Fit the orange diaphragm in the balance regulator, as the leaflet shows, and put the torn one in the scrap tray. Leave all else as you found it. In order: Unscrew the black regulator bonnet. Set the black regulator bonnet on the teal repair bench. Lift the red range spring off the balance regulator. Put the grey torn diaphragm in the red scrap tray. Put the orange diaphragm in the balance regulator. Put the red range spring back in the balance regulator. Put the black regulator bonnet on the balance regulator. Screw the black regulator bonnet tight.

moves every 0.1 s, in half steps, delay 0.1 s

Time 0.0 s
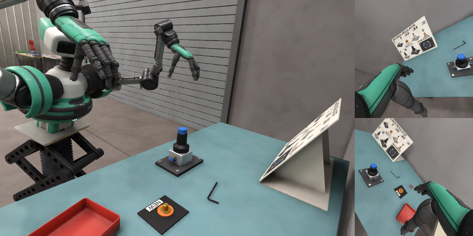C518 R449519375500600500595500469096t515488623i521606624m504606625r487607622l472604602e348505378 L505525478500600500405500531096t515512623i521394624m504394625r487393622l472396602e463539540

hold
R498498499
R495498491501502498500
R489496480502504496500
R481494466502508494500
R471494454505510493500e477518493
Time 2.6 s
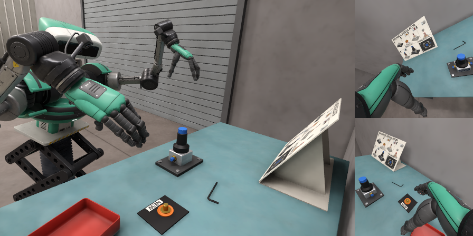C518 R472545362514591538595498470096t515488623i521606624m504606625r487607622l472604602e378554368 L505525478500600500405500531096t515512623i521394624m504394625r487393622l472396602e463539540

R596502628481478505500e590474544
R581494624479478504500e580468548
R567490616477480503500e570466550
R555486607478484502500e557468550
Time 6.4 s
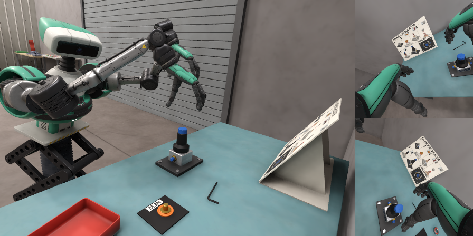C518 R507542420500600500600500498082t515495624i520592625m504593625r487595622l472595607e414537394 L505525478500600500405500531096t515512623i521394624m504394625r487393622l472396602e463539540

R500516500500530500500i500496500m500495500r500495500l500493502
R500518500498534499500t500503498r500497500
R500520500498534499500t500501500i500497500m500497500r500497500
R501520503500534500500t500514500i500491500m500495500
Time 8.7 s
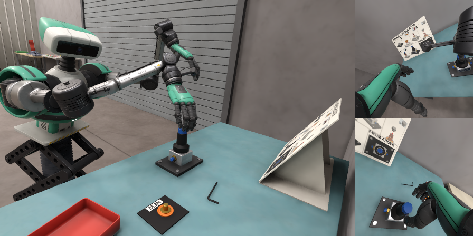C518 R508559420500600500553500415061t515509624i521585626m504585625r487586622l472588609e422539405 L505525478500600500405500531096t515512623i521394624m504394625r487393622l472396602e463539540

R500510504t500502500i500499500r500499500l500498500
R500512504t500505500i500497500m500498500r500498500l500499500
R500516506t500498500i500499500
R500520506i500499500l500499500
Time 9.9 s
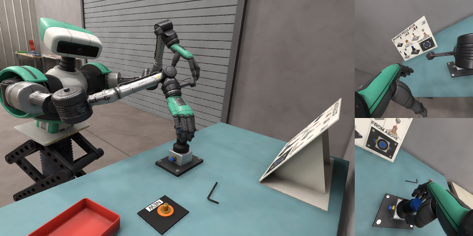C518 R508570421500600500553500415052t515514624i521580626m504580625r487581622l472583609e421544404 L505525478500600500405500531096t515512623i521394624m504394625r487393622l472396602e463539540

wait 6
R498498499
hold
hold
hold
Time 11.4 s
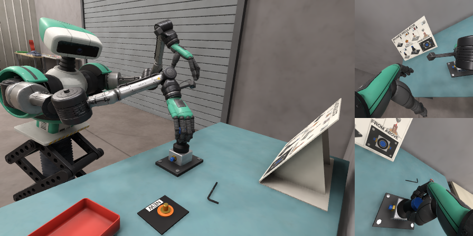C518 R508571421500600500553500415033t515522625i521570626m504570625r487570622l472572609e421545403 L505525478500600500405500531096t515512623i521394624m504394625r487393622l472396602e463539540

Rt503533488i499485495m500494497
Rt504535486i499483495m500492498
Rt504535486i499480495m500490498r500498500l501499500
Ri499480494m500489497r500497500l501497500
Rt504533487i499481494m501490497
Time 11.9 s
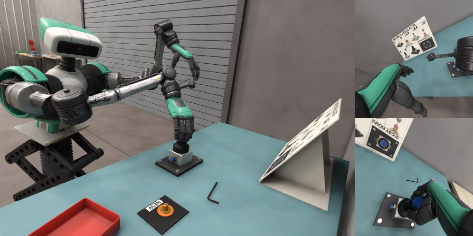C518 R508571422500600500553500415028t515526624i521569625m504569625r488567622l473569609e421545403 L505525479500600500405500531096t515512623i521394624m504394625r487393622l472396602e463539540

Rt503528490i499485496m501492498l500498500
R501498498t504533487i500482494m501491497
R500500500t505535486i500481494
R500500500500498500500m500490497
R500500500502492501500
R500500500502486501500
R500500500500482500500
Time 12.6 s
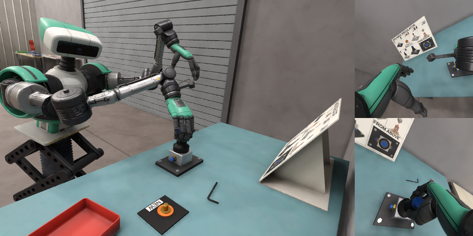C518 R508571422500600500554500416028t515526624i522568625m504569625r488565622l473567609e421545403 L505525478500600500405500531096t515512623i521394624m504394625r487393622l472396602e463539540

R500500500500478500500
R500500500500476500500
R501500503500476500500t500534486i498480494
R501500503502476501500
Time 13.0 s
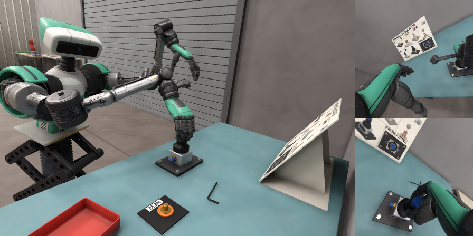C518 R507571421500600500567500426027t519526624i522569625m503568625r488565622l473567609e419546399 L505525478500600500405500531096t515512623i521394624m504394625r487393622l472396602e463539540

R501500503502474501500
R501500503500474500500t496533486i500478493m502491497
R501500503500476500500
R501500503502476501500t493533487
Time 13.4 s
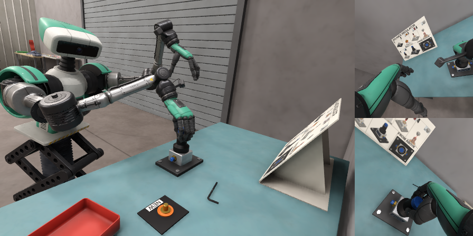C518 R507571421500600500579500439027t522527624i519570625m503568625r488565622l473567609e416547396 L505525478500600500405500531096t515512623i521394624m504394625r487393622l472396602e463539540

R501500503502476501500
R501500503500480500500t491533487
R501500503500488500500
Rt490532486
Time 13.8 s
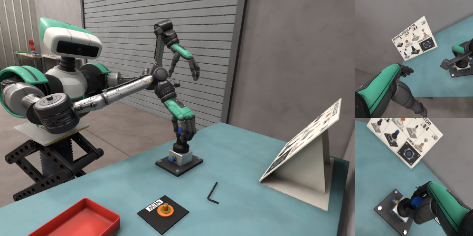C518 R507571422500600500587500451026t522528624i519569625m503568625r488565622l473567609e415548393 L505525478500600500405500531096t515512623i521394624m504394625r487393622l472396602e463539540

hold
Rt490531486i501479493m502490496
hold
R500500500500494500500t491527489i501482494m501490496
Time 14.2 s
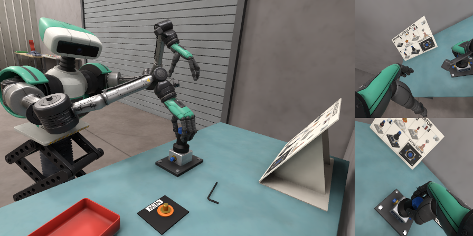C518 R507571422500600500588500452027t518527624i520569625m503570625r488565622l473567609e415549393 L505525478500600500405500531096t515512623i521394624m504394625r487393622l472396602e463539540

R499500497500486500500t494525491i500485496m501490497
R498500495500478500500t499524492i500487497
R498498495502468501500t503525492i499488497e484500481
R498500495502464501500t504525492i499489497
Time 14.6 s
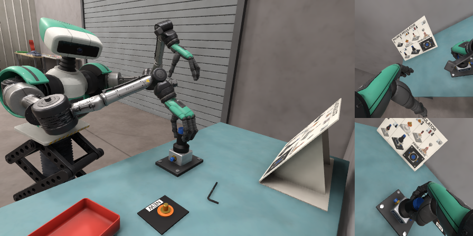C518 R508572423500600499592500461028t508526623i522567625m505571625r488565622l473567609e414549392 L505525479500600500405500531096t515512623i521394624m504394625r487393622l472396602e463539540

R498500495500462500500
R498500495500462500500t505528491i499488496
R498500495500462500500t505530489i499486495m500488496
R498500495500462500500t505531489
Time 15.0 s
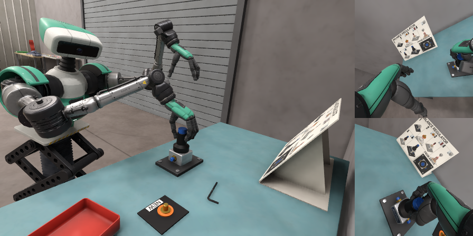C518 R507571422500600500599500484029t510525623i522567625m505571625r488565622l473567609e411550388 L505525478500600500405500531096t515512623i521394624m504394625r487393622l472396602e463539540

R498500495500462500500i499485495
R499500497500462500500t505533488i499484495m499487496
R499500497500462500500t504534487
R500500496502462501500t505533487
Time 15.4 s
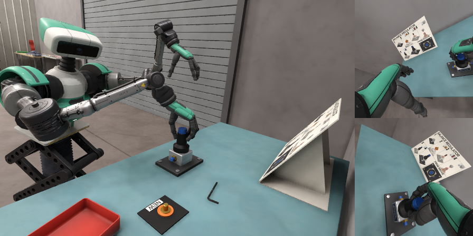C518 R507571422500600500599500516028t512526624i522567625m505571625r488565622l473567609e409552387 L505525478500600500405500531096t515512623i521394624m504394625r487393622l472396602e463539540

R501500498501462503500
R501500498499462502500t504530489i498484495m501488496
R501500498500460500500
R499500497500460500500t502529489i499485495m501489496
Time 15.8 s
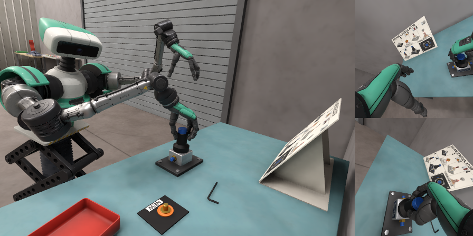C518 R507571422500600500590500543028t514526624i522567625m504570625r488565622l473567609e410552388 L505525478500600500405500531096t515512623i521394624m504394625r487393622l472396602e463539540

R499500497500462500500t501528490
R501500498500462500500t501527491i499486496m500490497
R500498500500462500500
R500498500500462500500
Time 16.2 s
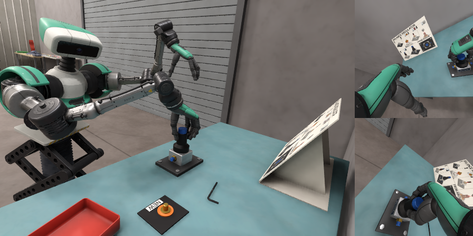C518 R507571422500600500574500567028t515526624i522568625m504570625r488565622l473567609e413552392 L505525478500600500405500531096t515512623i521394624m504394625r487393622l472396602e463539540

R501500498500462500500
R500500500500466500500
R500498500500474500500
R500498500500482500500t500528490i500485495m501490496
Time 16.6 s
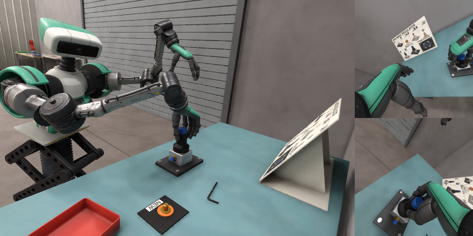C518 R506571421500600500556500583028t516526624i521568625m504570625r488565622l473567609e418549397 L505525478500600500405500531096t515512623i521394624m504394625r487393622l472396602e463539540

hold
hold
Rt500531489i499484495m500489496
Rt501532488i499483495m500488496
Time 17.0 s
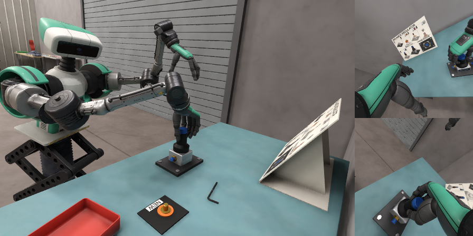C518 R506571421500600500547500588028t516526624i521568625m505570624r488565622l473567609e419548400 L505525478500600500405500531096t515512623i521394624m504394625r487393622l472396602e463539540

Rt500517495i499491498m500494498
Rt501500500i501500500m501500500
Rt500499500i500501500m500501500r500501500l500501500
Rt500499500i500501500m500502500r500502500l500502500
Rt500499500i500502500m500502500r500503500l500503500
R500500500t500498500i500503500m500503500r500504500l500504500
Rt499491500i500508500m500508500r500511500l500512500
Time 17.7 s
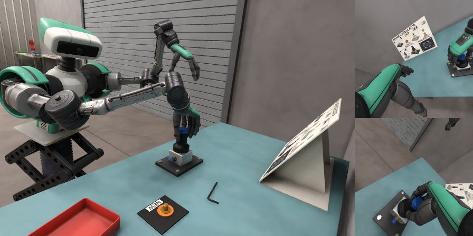C518 R507571421500600500547500588034t516522624i521570625m504572625r487568622l472569609e419548400 L505525478500600500405500531096t515512623i521394624m504394625r487393622l472396602e463539540

Rm500506500r500511500
Rt499495500m500503500
Rt500499500
R498498499500504500500
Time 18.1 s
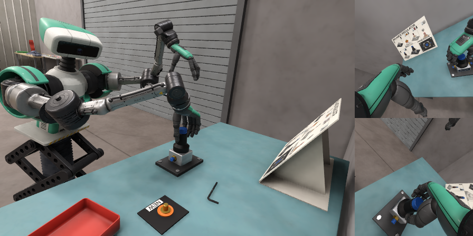C518 R507571421500600500547500588048t515515624i521578625m504579625r487579622l472581609e419548400 L505525478500600500405500531096t515512623i521394624m504394625r487393622l472396602e463539540

R500498500500512500500e489500485
R500500500500522500500
R499500502500530500500
R499500502500534500500
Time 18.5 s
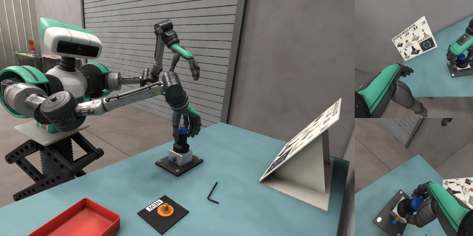C518 R507571421500600500557500582048t515515624i521578625m504578625r487579622l472581609e417548397 L505525478500600500405500531096t515512623i521394624m504394625r487393622l472396602e463539540

R499498502500536500500
R500498500500538500500
R500500500501538498500
R499500502501536498500
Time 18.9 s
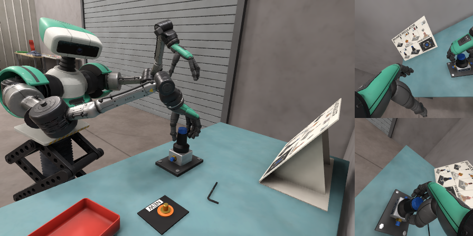C518 R507571422500600500577500563048t515515624i521578625m504578625r487579622l472581609e413551392 L505525478500600500405500531096t515512623i521394624m504394625r487393622l472396602e463539540

R499500502500536500500
R499498502500536500500
R499498502500536500500
R500498500500536500500e493492491
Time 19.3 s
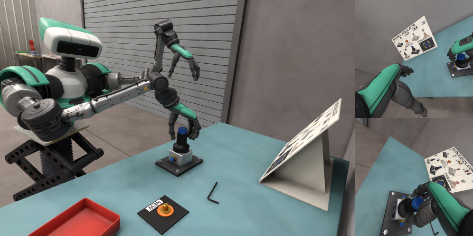C518 R507571422500600500592500540048t515515624i521578625m504578625r487579622l472581609e410552388 L505525478500600500405500531096t515512623i521394624m504394625r487393622l472396602e463539540

R500498500500536500500
R500498500500538500500
R501500503500538500500
R501500503500536500500
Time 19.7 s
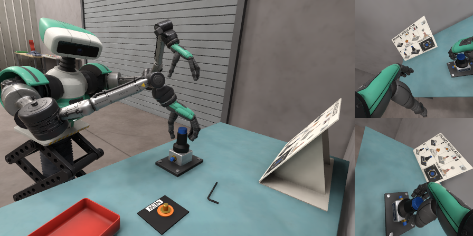C518 R507571422500600500599500513048t515515624i521578625m504578625r487579622l472581609e409551387 L505525478500600500405500531096t515512623i521394624m504394625r487393622l472396602e463539540

R501498503500536500500
R500498500500536500500
R500498500500536500500
R500498500499536502500
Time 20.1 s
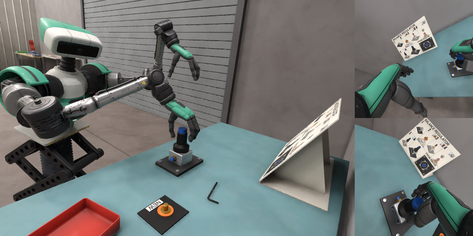C518 R507571422500600500599500485048t515515624i521578625m504578625r487579622l472581609e410550388 L505525478500600500405500531096t515512623i521394624m504394625r487393622l472396602e463539540

R500500500499536502500e514486514
R502500501498536499500
R500498500498538499500
R499500502500538500500
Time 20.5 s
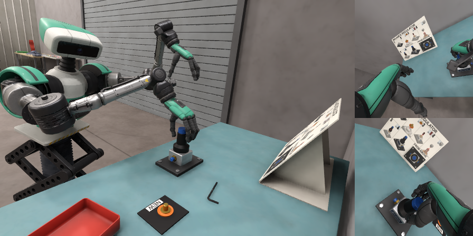C518 R507571422500600500591500459048t515515624i521578625m504578625r487579622l472581609e413548391 L505525478500600500405500531096t515512623i521394624m504394625r487393622l472396602e463540540

R500500500500536500500
R500498500500536500500
R500498500499536502500
R502500501499536502500
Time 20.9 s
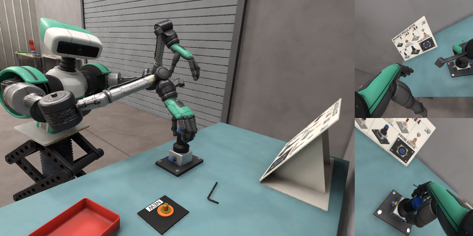C518 R507571422500600500576500435048t515515624i521578625m504578625r487579622l472581609e416547396 L505525478500600500405500531096t515512623i521394624m504394625r487393622l472396602e463539540

R502500501500536500500
R500500500500532500500
R498500499498524499500
R498500499498516499500
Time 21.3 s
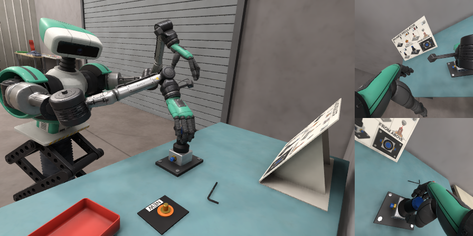C518 R508571422500600500557500418048t515515624i521578625m504578625r487579622l472581609e420546402 L505525478500600500405500531096t515512623i521394624m504394625r487393622l472396602e463539540

R500498500
hold
hold
Rt500506500i500495500m500495500r500494500l500495500
Rt500511500i500489500m500490500r500489500l500489500
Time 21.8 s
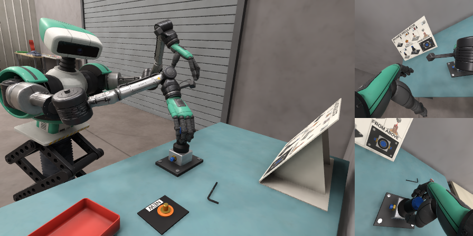C518 R508571422500600500553500415048t515515624i521578625m504578625r487579622l472581609e421545404 L505525478500600500405500531096t515512623i521394624m504394625r487393622l472396602e463540540

Rt500506499i500498500m499500500r500494500l500495500
Rt501517496i499492498m500497499r500495500l500496500
Rt503528491i499487496m500494498l500498500
Rt504536486i499480495m500488498r500497500l500496500
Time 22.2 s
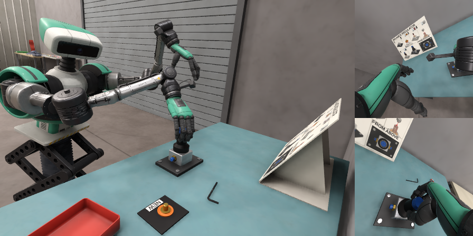C518 R508571422500600500553500415033t515524623i521571625m504574625r487571622l472573609e421545404 L505525478500600500405500531096t515512623i521394624m504394625r487393622l472396602e463540540

Rm500490498
Ri499480494m501489497r500497500l500498500
R501500498500496500500t504534486m501488497l500498500e497492497
R499500497500490500500t503532487m501489497
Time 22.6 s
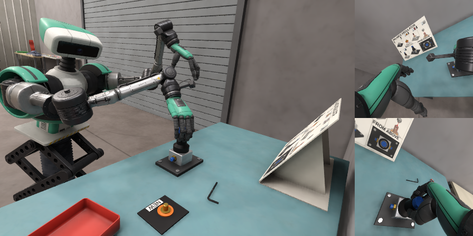C518 R508571422500600500554500416028t515528623i521570625m504572625r487568622l472569609e421545404 L505525478500600500405500531096t515512623i521394624m504394625r487393622l472396602e463539540

R498500499502480501500t503530488i500482495m500490497
R498500499502470501500t502526490i500485496m500491497
R498500499500464500500t501522493i500487497m500492498
R500498500500462500500t500520494i499488497m501493498
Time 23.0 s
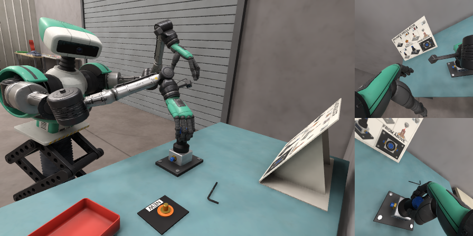C518 R508571422500600500565500424028t516528624i521570625m504571625r488566622l472568609e419545400 L505525478500600500405500531096t515512623i521394624m504394625r487393622l472396602e463539540

R500498500500462500500t499518494i499489497m501494498
R500500500500464500500t499517495
R500498500500464500500i500490498
R500498500500462500500t500523493i500487497m500493498
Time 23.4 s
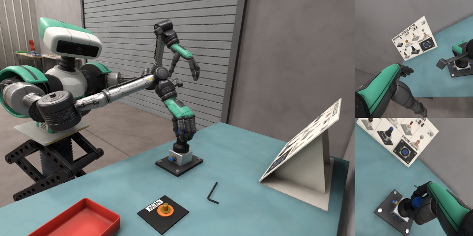C518 R507571422500600500583500445029t516527624i521570625m504571625r488566622l472568609e415547394 L505525478500600500405500531096t515512623i521394624m504394625r487393622l472396602e463539540

R500498500502462501500t501527491i500485497m500492498
R500498500502464501500t501529490i499484496m500491498r500499500l500499500e484502481
R500498500501464498500t501528491r500498500
R500500500501462498500t501525492i499486496
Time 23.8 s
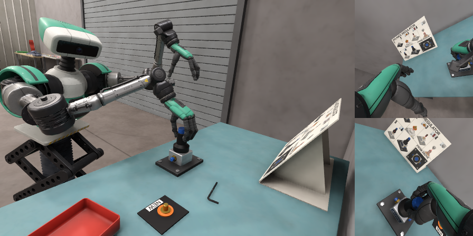C518 R507571422499600500595501470028t516527624i521569625m503571625r488566622l472568609e412548390 L505525478500600500405500531096t515512623i521394624m504394625r487393622l472396602e463539540

R500500500500462500500t500522493i500487497m501492498
R500500500500464500500t499518495i500490498m501494498
R500500500500464500500t499514496i500492498m501495498
R500500500502462501500t499512497i500493498
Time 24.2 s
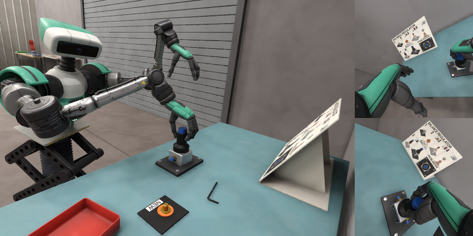C518 R507571422500600499600500497029t515526624i521569626m504571626r488564622l472567609e410550388 L505525478500600500405500531096t515512623i521394624m504394625r487393622l472396602e463539540

R500500500502462501500t499510498i500494499m501496499
R500500500500464500500t499513497
R500500500500464500500t499518495i500492498m500495499
R500500500500462500500
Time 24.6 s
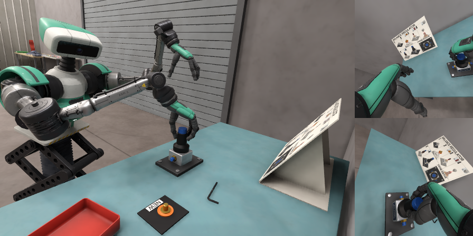C518 R507571422500600500598500522030t515525624i521569625m504571625r488564622l472567609e409551387 L505525478500600500405500531096t515512623i521394624m504394625r487393622l472396602e463539540

R500500500500462500500t499516496
R500500500500464500500i499493498e508494508
R500500500500464500500
R500500500500462500500
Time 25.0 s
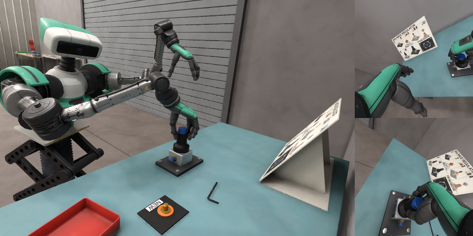C518 R507571422500600500586500551029t515525624i521568625m504571625r488564622l472567609e411551389 L505525478500600500405500531096t515512623i521394624m504394625r487393622l472396602e463539540

R500500500500462500500t500517495
R500500500500464500500t500518495i500492498
R500498500502464501500m501495498
R500498500500462500500t500519495i500491498m501494498
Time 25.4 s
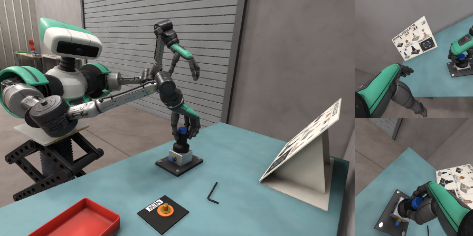C518 R506571422500600500569500573029t515526624i521569625m504571625r488564622l472567609e414550392 L505525478500600500405500531096t515512623i521394624m504394625r487393622l472396602e463539540

R499500502500466500500
R499498502499474502500t500520494i499490498
R501498503499484502500
hold
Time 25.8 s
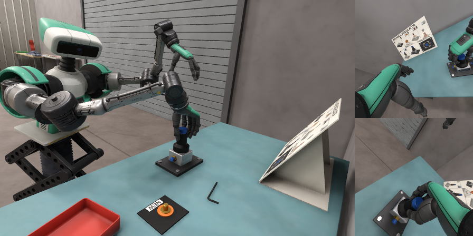C518 R506571421500600500551499586029t515526624i521569625m504571625r488564622l472567609e418547398 L505525478500600500405500531096t515512623i521394624m504394625r487393622l472396602e463539540

Rt499519494
Rt499518495i500491498
hold
Rt499509498i500496499m500497499
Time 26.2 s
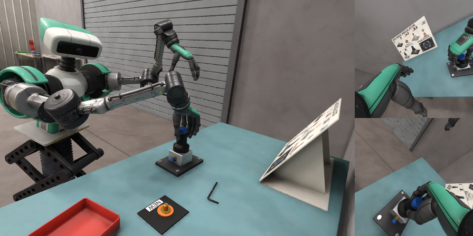C518 R506571421500600500547500588029t516526624i521569625m504571625r488564622l472567609e419547400 L505525478500600500405500531096t515512623i521394624m504394625r487393622l472396602e463539540

Rt500501500i499500500m500500501
Rt500499500i499501500m500501500r500501500l500501500
R499500502t500499500i500502500m500502500r500502500l500502500
Rt500499500i500503500m500503500r500503500l500503500
Rt500499500i500503500m500503500r500504500l500504500
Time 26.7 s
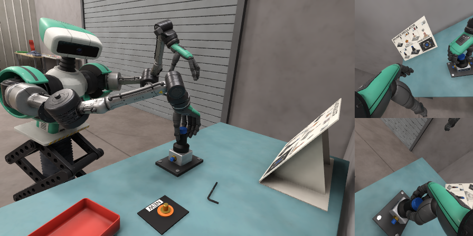C518 R507571422500600500547500588033t516523625i521570626m504571626r488565622l472568609e419547400 L505525478500600500405500531096t515512623i521394624m504394625r487393622l472396602e463539540

Rt500492500i500508500m500508500r500511500l500512500
Rt499491500m500505500r500511500
Rt499494500r500509500
Ri500501500
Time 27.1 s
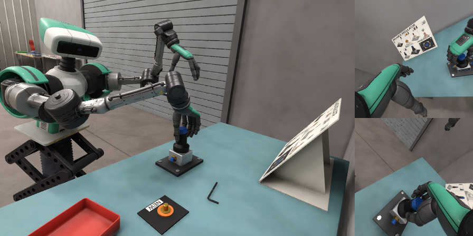C518 R507571422500600500547500588046t515517625i521577626m504578626r487575622l472578610e419547400 L505525478500600500405500531096t515512623i521394624m504394625r487393622l472396602e463539540

Rt500501500
hold
R500498500500504500500
R500498500500512500500
R500500500500520500500
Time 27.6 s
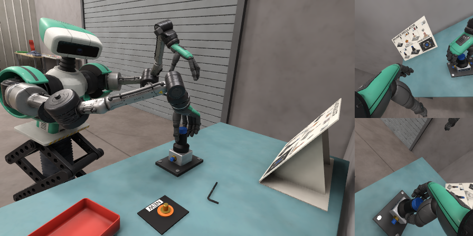C518 R507571422500600500548500588048t515515625i521578626m504579626r487579622l472581609e419547399 L505525478500600500405500531096t515512623i521394624m504394625r487393622l472396602e463539540

R499500502500528500500
R499498502501534498500
R500498500501538498500e474508468
R500498500500538500500
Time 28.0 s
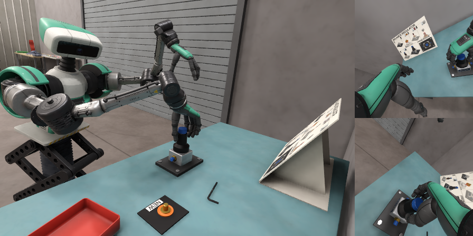C518 R507571422500600500562500579048t515515625i521578626m504579626r487579622l472581609e415550394 L505525478500600500405500531096t515512623i521394624m504394625r487393622l472396602e463539540

R497498501500536500500
R499500502500536500500
R502500501500536500500
R500500500500536500500
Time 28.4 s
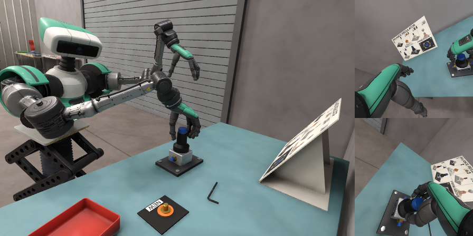C518 R507571422500600500583500556048t515515625i521578626m504579626r487579622l472581609e411551389 L505525478500600500405500531096t515512623i521394624m504394625r487393622l472396602e463539540

R499500502500536500500
R499498502500536500500
R499498502500536500500
R500498500500536500500
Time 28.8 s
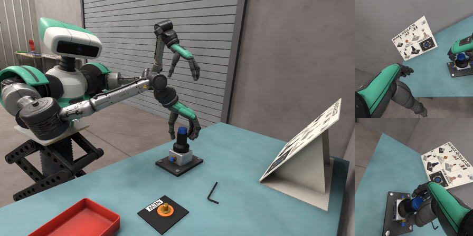C518 R507571422500600500594500534048t515515625i521578626m504579626r487579622l472581609e409551387 L505525478500600500405500531096t515512623i521394624m504394625r487393622l472396602e463539540

R500500500500536500500e499488497
R499500502500536500500
R501498503500536500500
R501498503500536500500
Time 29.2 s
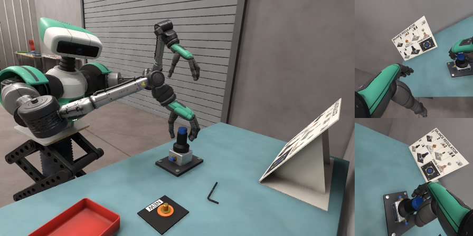C518 R507571422500600500600500504048t515515625i521578626m504579626r487579622l472581609e409549387 L505525478500600500405500531096t515512623i521394624m504394625r487393622l472396602e463539540

R500498500498538499500
R500498500498538499500
R500498500500536500500
R502500501499536502500
